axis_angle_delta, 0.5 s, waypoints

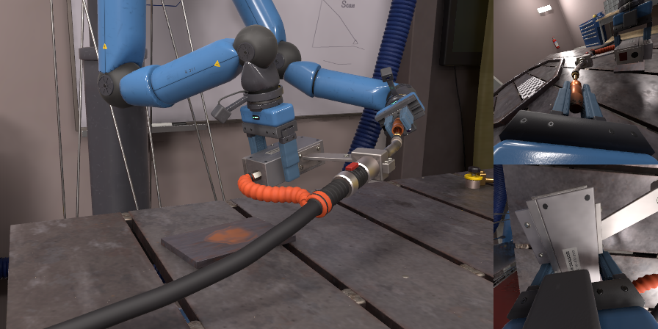R 383 -223 111, 13 18 -98, 86 -51 2, 71. L 574 -18 174, 7 -99 -14, -83 3 -56, 22. Camera 665 -1094 333, -36 91 -23, 93 37 1

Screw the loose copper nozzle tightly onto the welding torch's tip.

right position: 0.0 0.0 0.5; rotation: -0.32 -0.94 0.15 2.1; gripper: 6.0
left position: 0.2 -4.1 -0.6; rotation: 0.07 -0.99 -0.15 21.2; gripper: 0.0
